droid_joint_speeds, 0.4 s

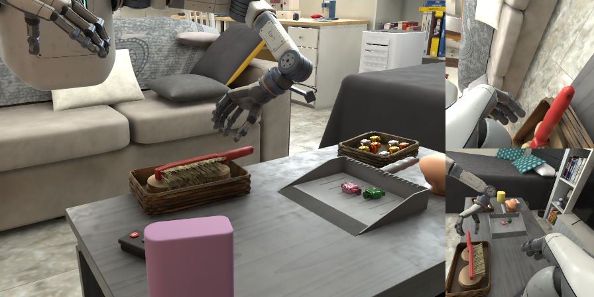R joints 74 52 -56 109 -68 71 -173, 370 -53 362, -36 31 -88, 56 83 6, 96, tips 15 -12 123, 21 106 124, 4 106 125, -13 107 122, -28 104 102. L joints 69 73 -100 81 -58 97 -10, 265 323 123, -1 -58 -82, 100 1 -2, 43, tips 12 -17 124, 22 -75 125, 4 -75 125, -12 -79 122, -28 -81 109. Torso joints 360. Camera 1114 -206 427, -81 48 -32, 51 86 -1

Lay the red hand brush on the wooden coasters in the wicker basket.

[0.00, 0.00, 0.00, 0.00, 0.00, 0.00, 0.00, 0.00, 0.000, 0.000, 0.000, 0.000, 0.000, 0.000, 0.000, 0.000, 0.000, 0.000, 0.000, 0.000, 0.000, 0.000, 0.000, 0.26, 0.18, 0.19, 0.06, 0.01, 0.44, 0.14, 0.56, 0.000, 0.000, 0.000, 0.000, 0.000, 0.000, 0.000, 0.000, 0.000, 0.000, 0.000, 0.000, 0.000, 0.000, 0.000, 0.000]
